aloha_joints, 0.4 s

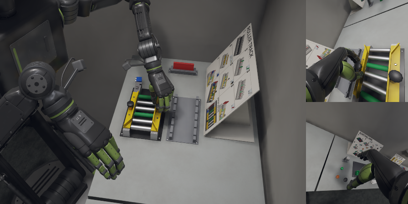R joints 82 49 -48 112 -115 104 -131, 487 -229 373, 0 0 -100, 100 0 0, 96, tips 15 -12 123, 21 106 124, 4 106 125, -13 107 122, -28 104 102. L joints 73 74 -101 123 49 -38 35, 404 249 80, -1 0 -100, -86 50 1, 36, tips 15 -22 124, 23 -72 126, 7 -72 126, -10 -40 66, -21 -39 59. Torso joints 460. Base. Camera 807 -580 991, -33 64 -70, 88 47 1
[1.273, 1.293, -1.759, 2.139, 0.863, -0.655, 0.618, 0.37, 0.015, -0.022, 0.124, 0.023, -0.072, 0.126, 0.007, -0.072, 0.126, -0.010, -0.040, 0.066, -0.021, -0.039, 0.059, 1.423, 0.858, -0.837, 1.960, -2.001, 1.813, -2.280, 1.00, 0.015, -0.012, 0.123, 0.021, 0.106, 0.124, 0.004, 0.106, 0.125, -0.013, 0.107, 0.122, -0.028, 0.104, 0.102, 0.460, 0.000, 0.000, 0.000]

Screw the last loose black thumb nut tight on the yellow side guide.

[1.019, 1.166, -1.512, 2.261, 0.464, -1.216, 1.426, 0.38, 0.015, -0.021, 0.124, 0.023, -0.072, 0.126, 0.007, -0.072, 0.126, -0.010, -0.040, 0.065, -0.021, -0.039, 0.059, 1.421, 0.859, -0.838, 1.960, -2.002, 1.812, -2.280, 1.00, 0.015, -0.012, 0.123, 0.021, 0.106, 0.124, 0.004, 0.106, 0.125, -0.013, 0.107, 0.122, -0.028, 0.104, 0.102, 0.461, 0.000, 0.000, 0.000]
